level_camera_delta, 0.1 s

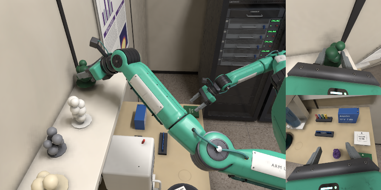R 260 940 999, -73 67 -12, -16 1 99, 77. L -237 470 700, -79 46 40, 45 0 89, 44. Camera 1158, -3 65 76, 100 5 0

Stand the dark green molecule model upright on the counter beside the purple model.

R500500500 L519480490500500500490
